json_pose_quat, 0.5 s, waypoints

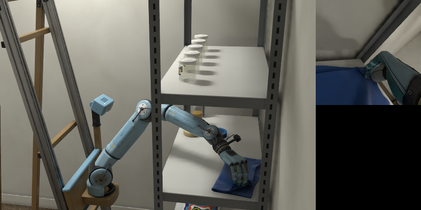R 993 -322 988, 30 -36 -88, 56 -68 47, 1, tips 13 37 125, 21 53 126, 4 53 127, -13 48 122, -28 49 109. Camera 941 -1700 1815, -20 92 -34, 98 20 -2
{"arm": {"position": [0.993, -0.322, 0.988], "rotation": [0.227, 0.913, 0.329, 0.082], "gripper": 0.001, "thumb": [0.013, 0.037, 0.125], "index": [0.021, 0.053, 0.126], "middle": [0.004, 0.053, 0.127], "ring": [-0.013, 0.048, 0.122], "little": [-0.028, 0.049, 0.109]}}

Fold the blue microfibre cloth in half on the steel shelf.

{"arm": {"gripper": 0.045, "thumb": [0.015, 0.017, 0.124], "index": [0.021, 0.077, 0.125], "middle": [0.004, 0.077, 0.125], "ring": [-0.012, 0.076, 0.121], "little": [-0.027, 0.079, 0.109]}}
